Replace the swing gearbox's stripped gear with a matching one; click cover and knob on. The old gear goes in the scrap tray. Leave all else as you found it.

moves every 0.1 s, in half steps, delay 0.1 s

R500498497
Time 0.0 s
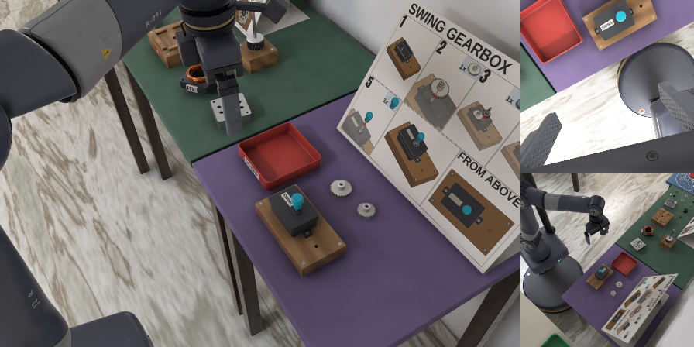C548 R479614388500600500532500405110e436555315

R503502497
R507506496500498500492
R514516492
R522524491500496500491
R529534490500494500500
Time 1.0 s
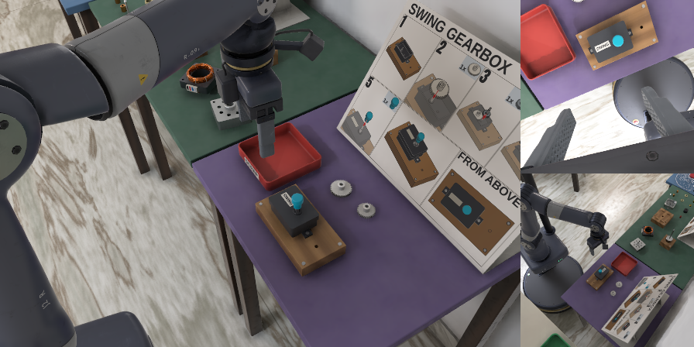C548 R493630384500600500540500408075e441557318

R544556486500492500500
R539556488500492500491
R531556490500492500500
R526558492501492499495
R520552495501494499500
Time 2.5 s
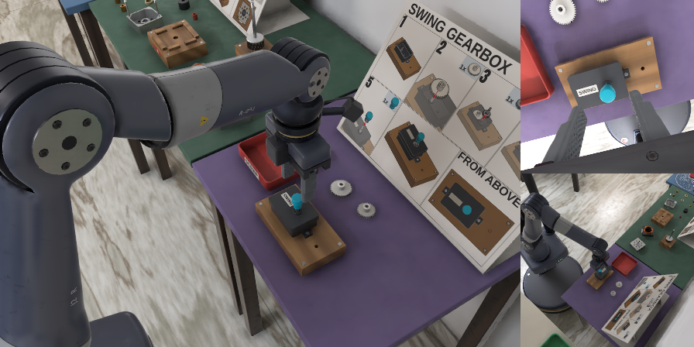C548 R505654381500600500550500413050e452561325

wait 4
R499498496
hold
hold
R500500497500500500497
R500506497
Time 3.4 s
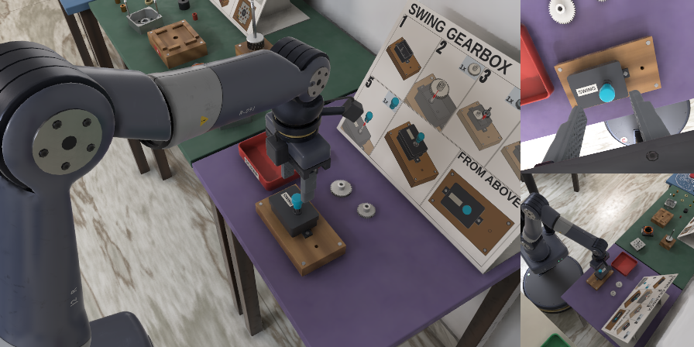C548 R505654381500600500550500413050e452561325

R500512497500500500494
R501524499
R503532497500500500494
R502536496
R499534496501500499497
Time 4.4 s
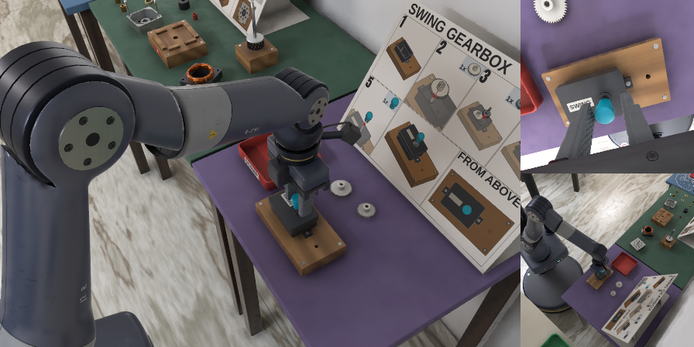C548 R505665381500600500550500413032e455563328

hold
R499498499500500500496
R497498500
R496498501
hold
hold
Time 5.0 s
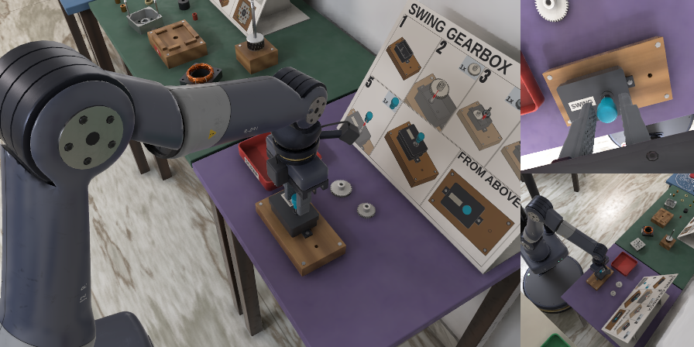C548 R505665381500600500550500413028e455564328

R499498499500500500496
hold
hold
R500500497500500500476
hold
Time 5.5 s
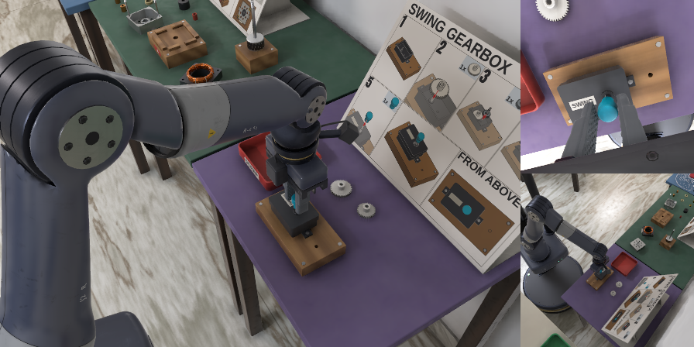C548 R505665381500600500550500413019e455564328

hold
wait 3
R499498499
R500496500
R500494500
R500492500
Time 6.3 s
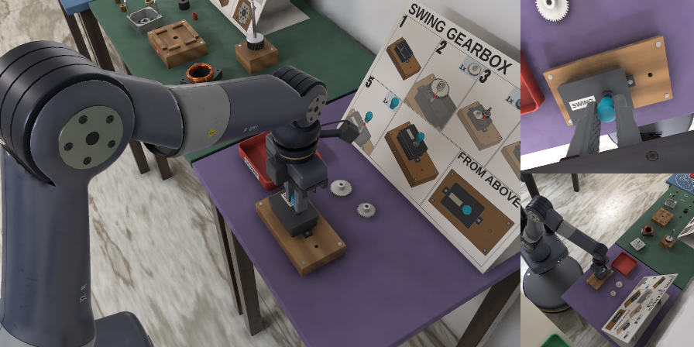C548 R505665381500600500550500413018e455564328

R500490500
R499488499
R499490499
R499490499
R499492499
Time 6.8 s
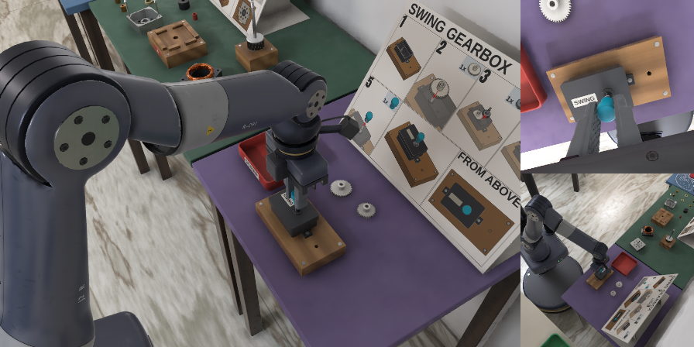C548 R505663382500600500550500413018e454563328

R499492496
R499492496
R500490497
R500490497
R499488499
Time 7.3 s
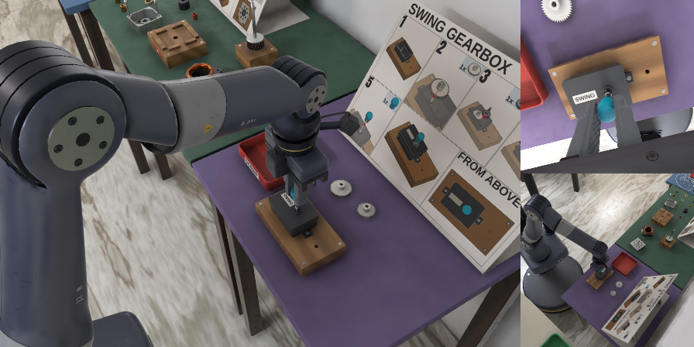C548 R505661381500600500550500413018e453562327

R499488499
R499488499
R500488497
R500486500
R500490500
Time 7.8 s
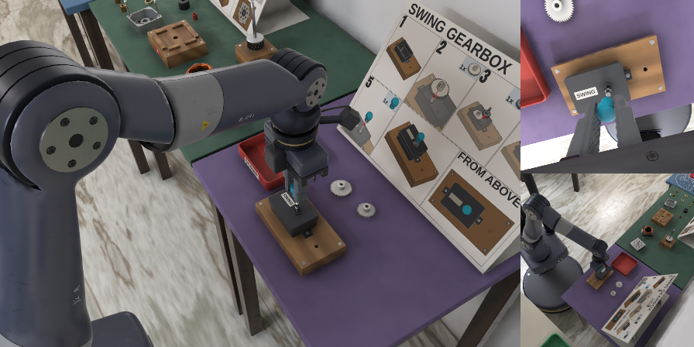C548 R505657382500600500550500413018e452562326

hold
hold
R503498492
R505500485
R511500476
R517498468
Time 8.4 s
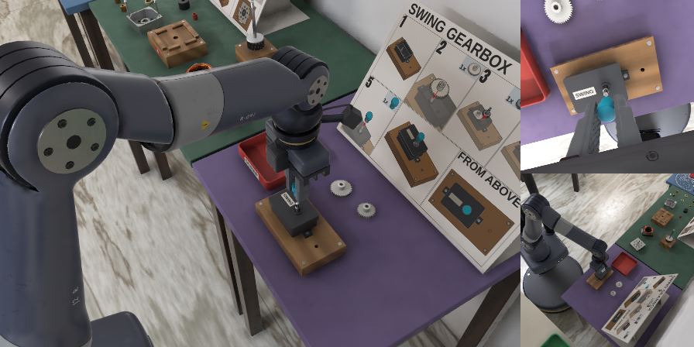C548 R505657380500600500550500413018e452562325

R521498455
R526500446
R529502440
R532504437
R532512440
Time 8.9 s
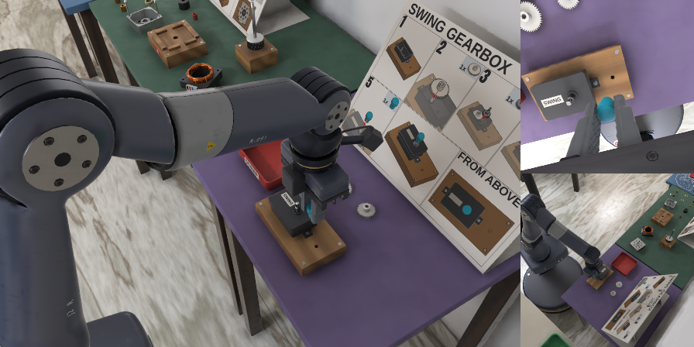C548 R512657368500600500550500413018e453560320

R530520444
R523538457
R514554474
R507562487
R504558496
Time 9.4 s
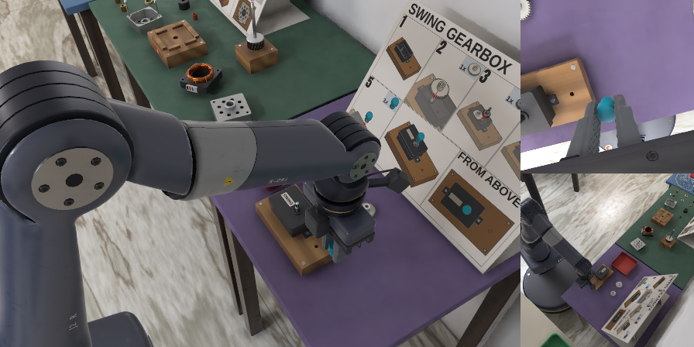C548 R519668355500600500550500413018e460563319

R501548499
R497540497
R497528497
R500516497
R500508497
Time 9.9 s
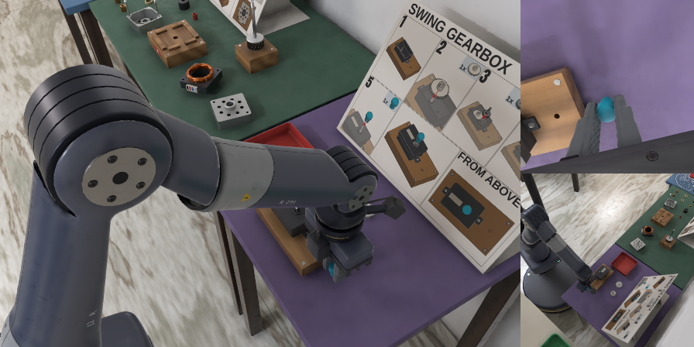C548 R519679355500600500550500413018e464565321

hold
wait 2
R499500499
R501502499
hold
hold
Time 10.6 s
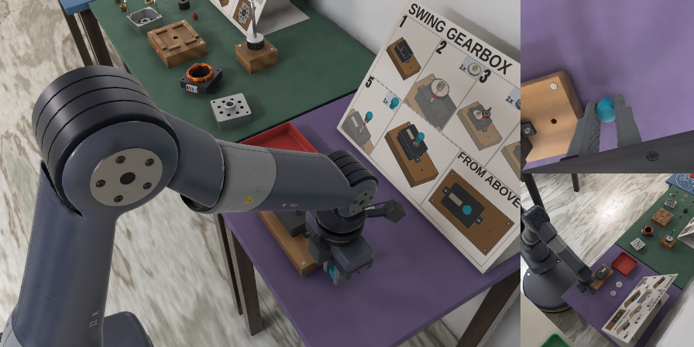C548 R520680355500600500550500413018e465566322

R499502499
hold
R499502499
hold
R500502500
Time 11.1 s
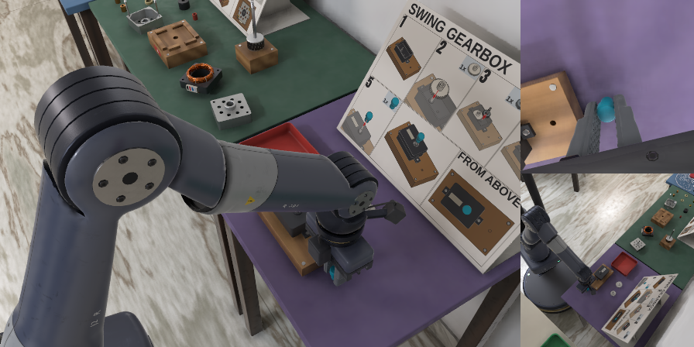C548 R520681355500600500550500413018e466566322

R500502500
R499502499
R499502499
R499504499
hold
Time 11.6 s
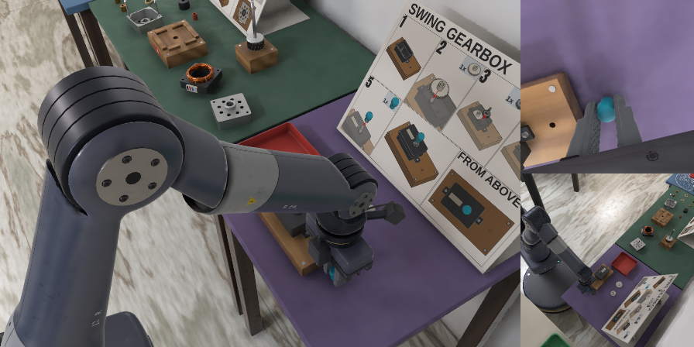C548 R520682355500600500550500413018e466567322

R499502499
R500502497
R501504499
R500502500
hold
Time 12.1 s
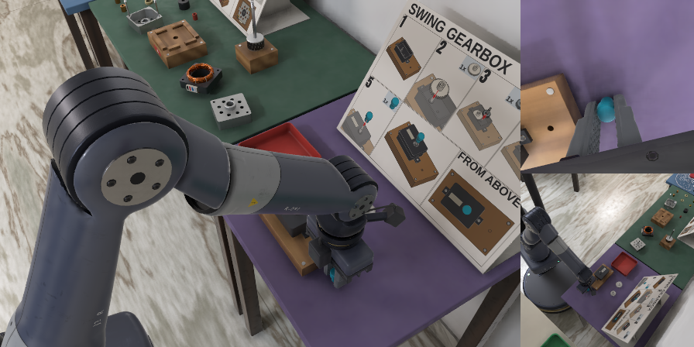C548 R520683355500600500550500413018e467567323

R499500499
R497502497
R497502497
R499500499
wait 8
R499500499500500500514
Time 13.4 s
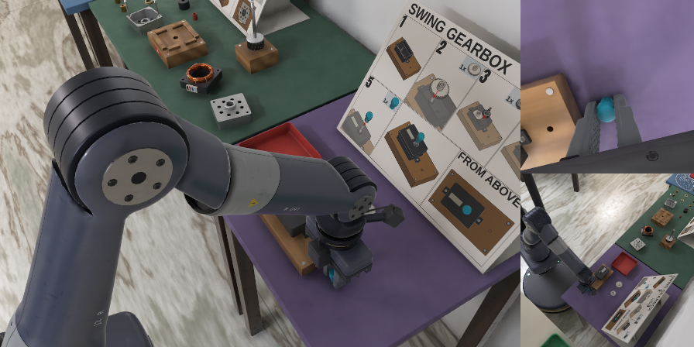C548 R520683355500600500550500413018e467567323

hold
hold
hold
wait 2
R499492499
R499484499
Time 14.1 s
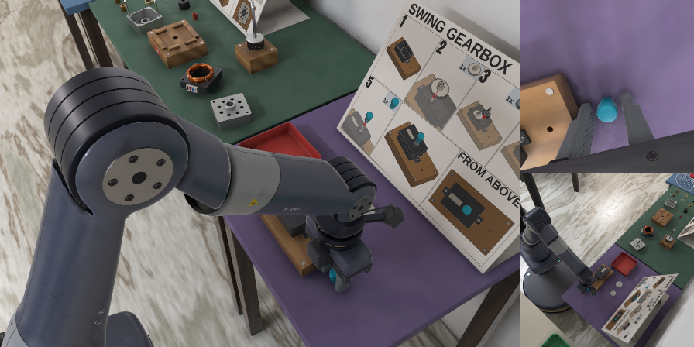C548 R519683355500600500550500413032e466567323

R499472499
R499460499
R500448497
R501440499500500500512
R494432508
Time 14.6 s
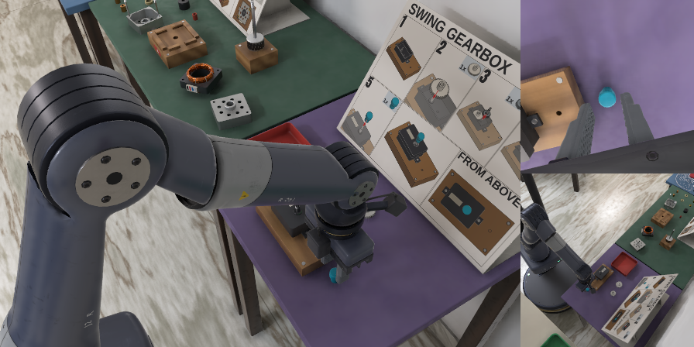C548 R519673355500600500550500413032e461563319

R485434522501500501528
R476450542
R467472558500502500526
R463490565
R463500565500500500523
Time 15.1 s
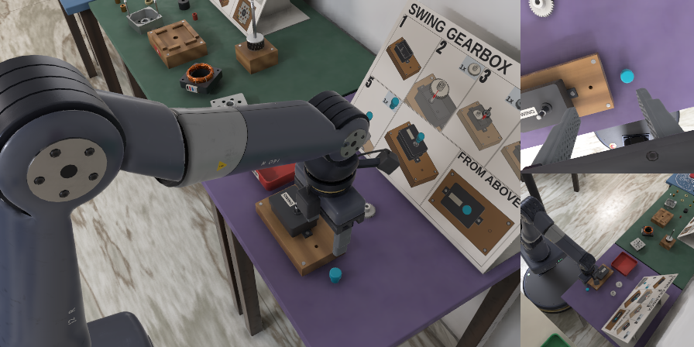C548 R514660366500600500549500413074e455561321

R464504561
R466504554501500501514
R472500546
R479498536
R485498525
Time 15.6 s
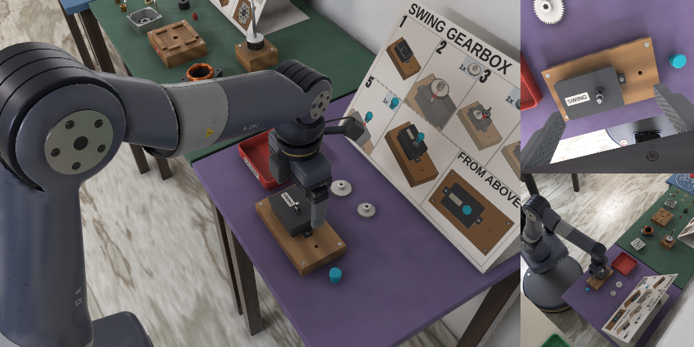C548 R505661381500600500549500413100e453563327

R491498517
R496498507
hold
hold
R500506497501500499503
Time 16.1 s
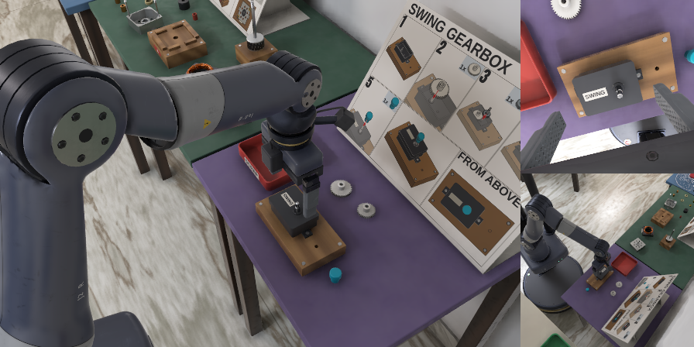C548 R503661384500600500549500413100e453563329

R502516496501500499496
R502526496500498500500
R500534497500498500496
R499538499
R500536497
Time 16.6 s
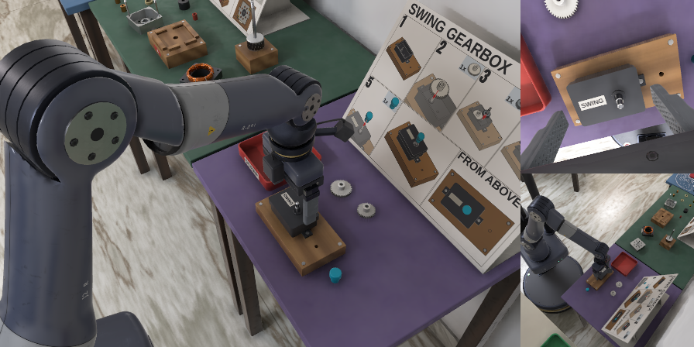C548 R503669384500600501550500413094e455565331

R500528497
R499518496
hold
R500500497499500499503
hold
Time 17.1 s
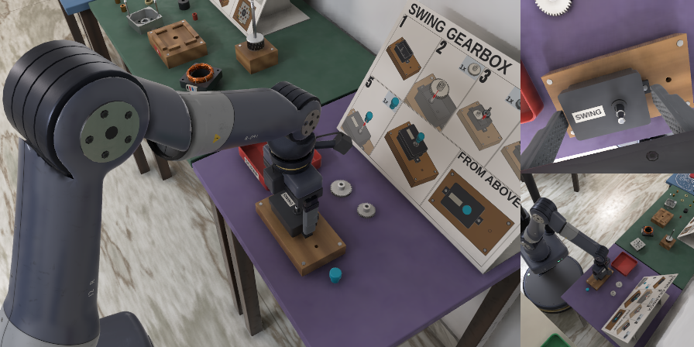C548 R503673384500600500550500413097e457566332

R499498499500500500496
hold
hold
R500498500500500500496
R501498501501500501493
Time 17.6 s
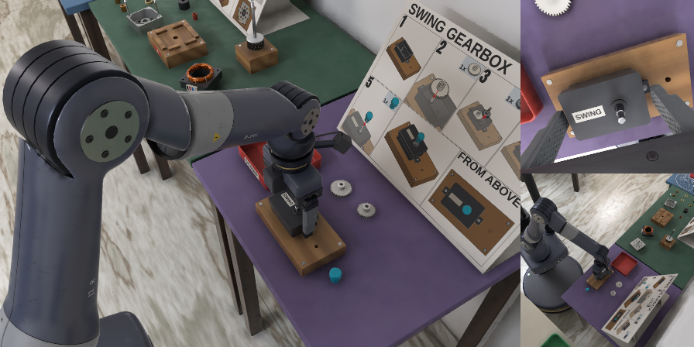C548 R503673384500600500550500413089e457566332

hold
hold
hold
R500500497500500500460
R500498497500500500460
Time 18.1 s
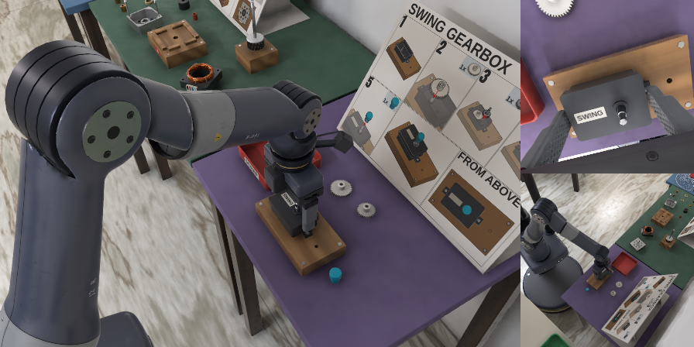C548 R504673384500600500550500413082e457566332

R500498497500500500490
R500498497500500500490
R500498497500500500490
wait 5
R500496497
R500494497
R500492497
R500488497
R500486497
R500486497
R499492499
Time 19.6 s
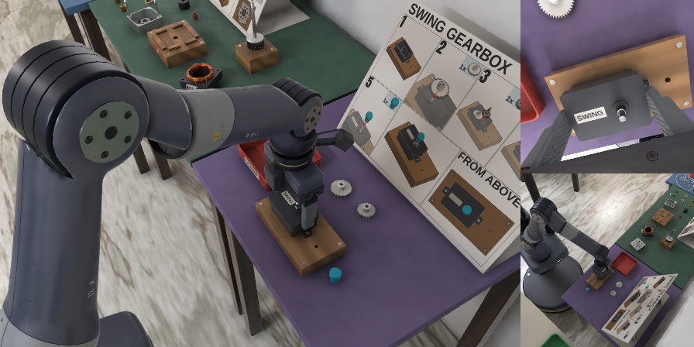C548 R504671384500600500550500413081e456566332

R499492499
R499494499
R500494497
R500494497
R499494499
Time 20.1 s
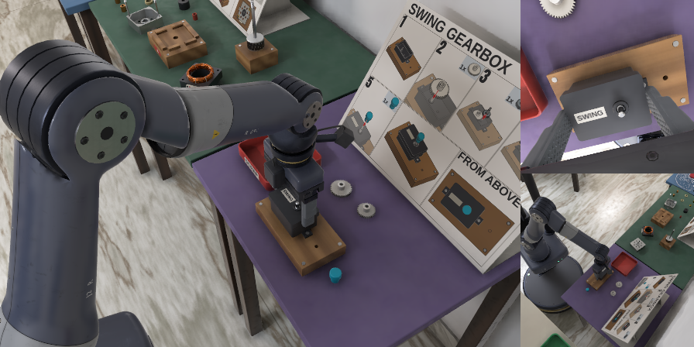C548 R504670384500600500550500413081e456565331

hold
hold
hold
R500494497
R500490497
R501482499
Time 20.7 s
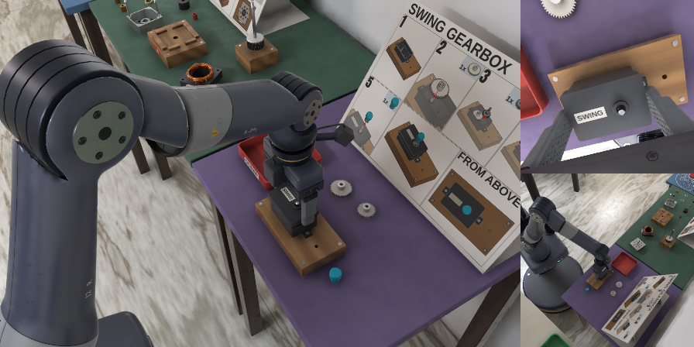C548 R504669384500600500550500413081e455565331

R499474499
R499466496
R500462494
R510460490
R522460482
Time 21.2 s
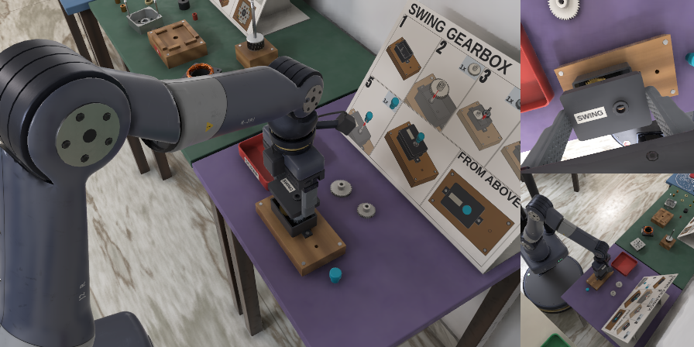C548 R504661384500600500550500413081e453563328

R533474474
R545490469
R553502466499500499500
R558506465
R559508464
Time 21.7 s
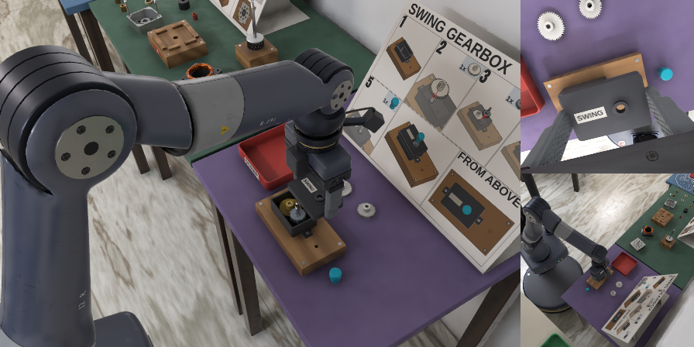C548 R516657377500600500550500413081e458564325

R561508462
R561506462
R561506462
R556512464
R552520468
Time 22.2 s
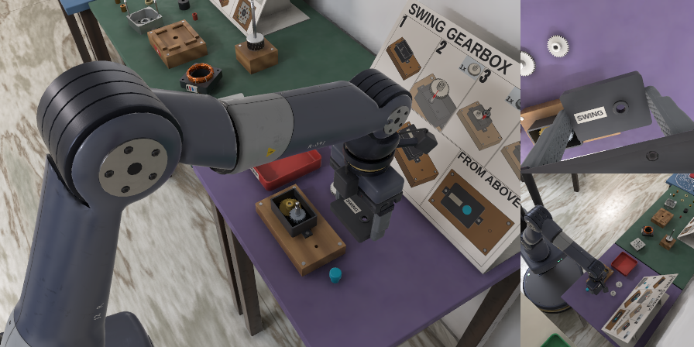C548 R531659368500600500550500413081e466567324

R536536477
R517550486
R506556492
R500552494
R499544499
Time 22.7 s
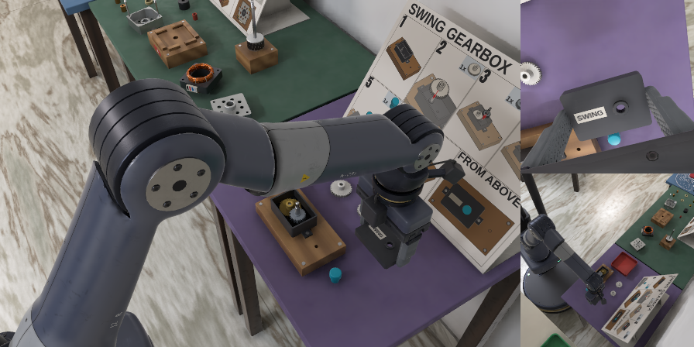C548 R540671362500600500550500413081e475573326

R501538499
R500532497
R497526497
R496518498
R496510498
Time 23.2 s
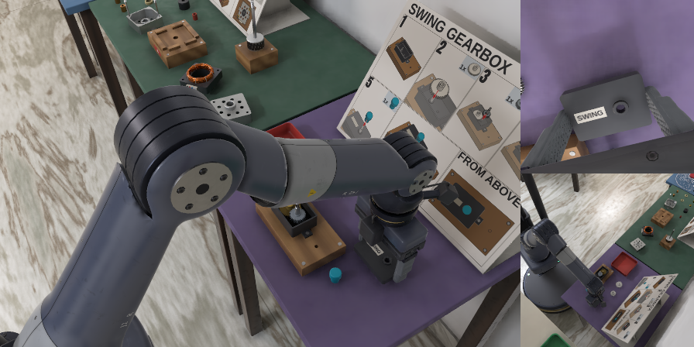C548 R540681362500600500550500413081e478576327

R499504499
hold
hold
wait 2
R500500500
R500502500
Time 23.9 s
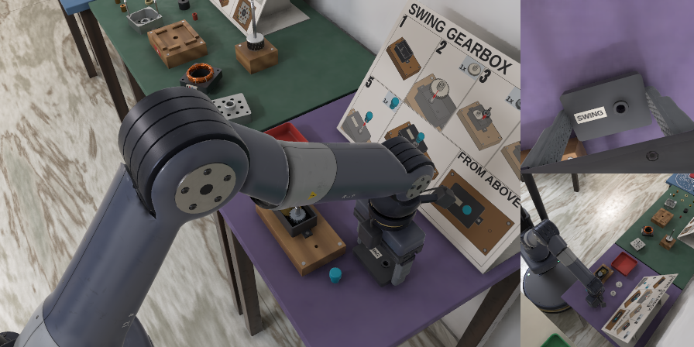C548 R540682362500600500550500413081e478577327

R497504500
R497504500
hold
R499500499
R500500497
R500502497
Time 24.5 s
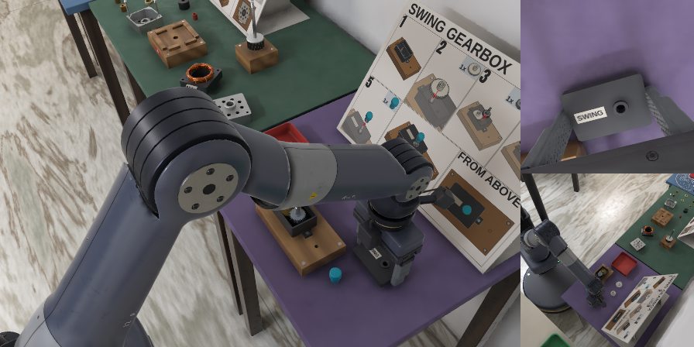C548 R539684363500600500550500413081e479577328

R499502499
R499502499
hold
R499500499
R500502500
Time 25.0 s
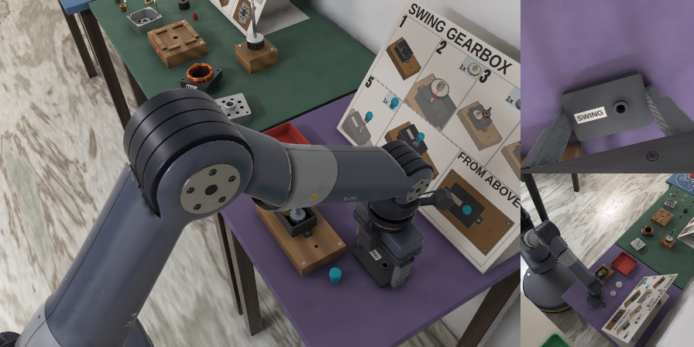C548 R539684363500600500550500413081e479577328

hold
R499498499
hold
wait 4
R499498499500500500514
R500498500500500500511
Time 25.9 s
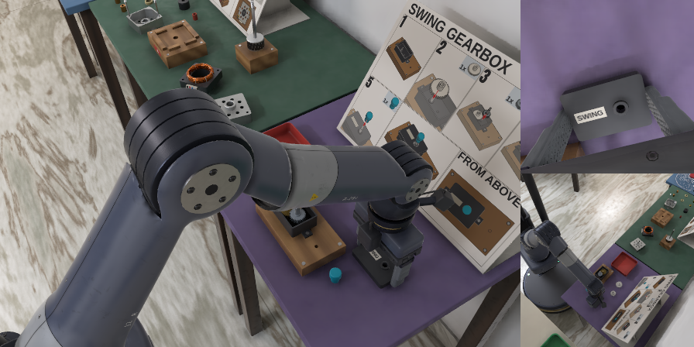C548 R539684363500600500550500413081e479577328

hold
hold
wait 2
R499492496
R499482496
R500470497
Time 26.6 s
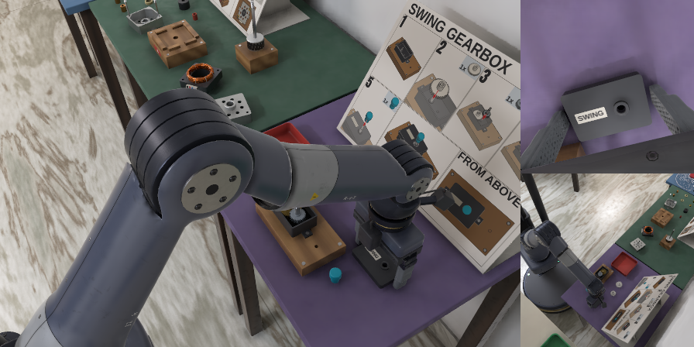C548 R540683363500600500550500413092e478577328

R499462499500500500503
R500452497
R499444499500502500487
R490440501
R478438509500500500483
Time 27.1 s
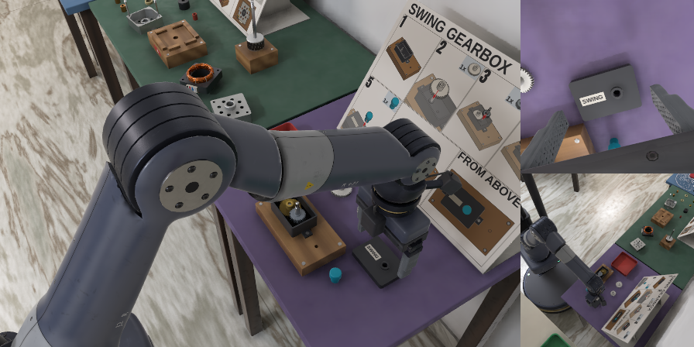C548 R540671363500600500549500413084e474572325

R460446519
R444460528500500500489
R434474532
R428486535501500501490
R430494533
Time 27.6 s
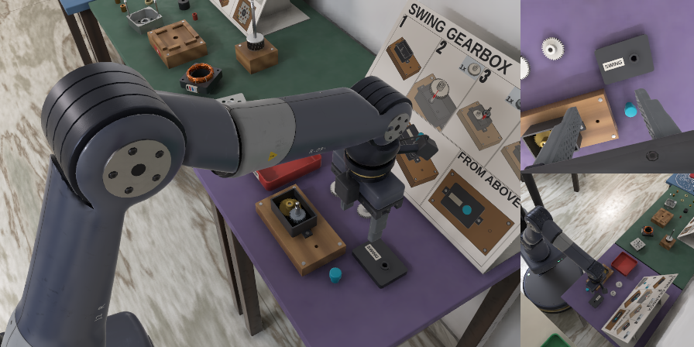C548 R526660370501600500549500413058e462565325

R433498530500500500492
R438500528
R445502529501500501497
R455502523501500501500
R461500517
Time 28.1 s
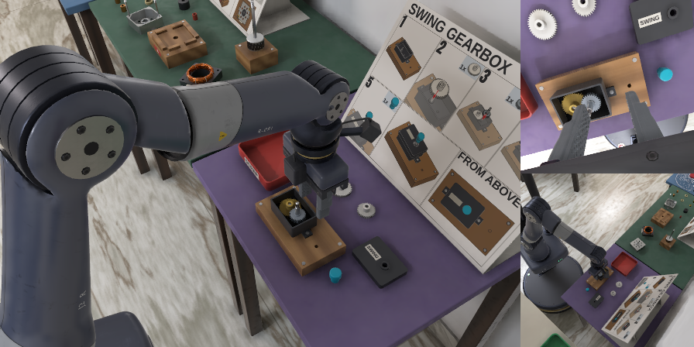C548 R509660378500600500549500413042e454563326

R473500512
R484500507
R493500501
hold
hold
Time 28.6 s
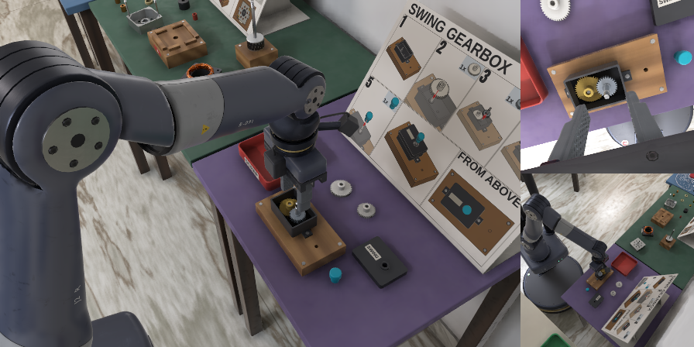C548 R504661381500600500549500413042e453562326

hold
R501504499500500500496
R503512500500500500489
R504520502
R504526499500500500492
R506530497
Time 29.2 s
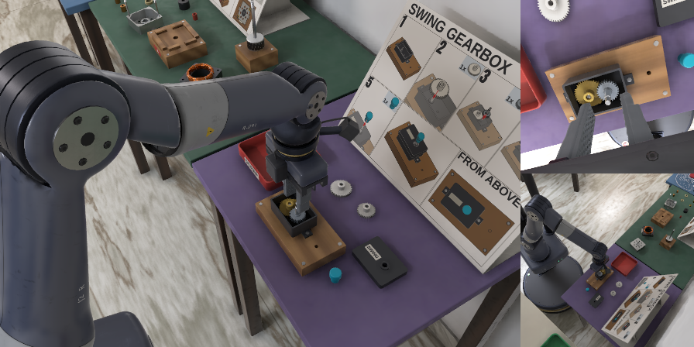C548 R505665381500600500549500413023e455563328

R504530496500500500497
R501524499
R500516500
hold
hold
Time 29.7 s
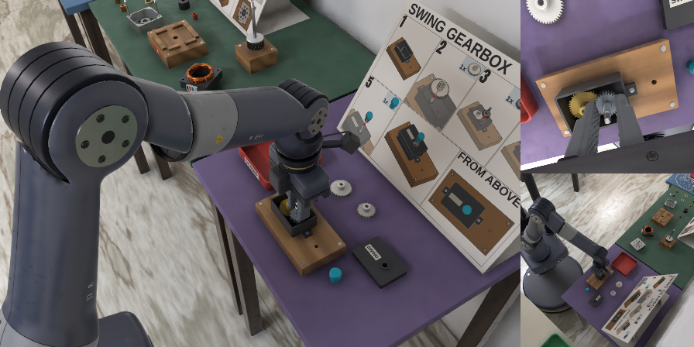C548 R506671381500600500549500413020e457565331

hold
R499500499501498499496
R497500497501498499492
hold
hold
R500498497500500500488
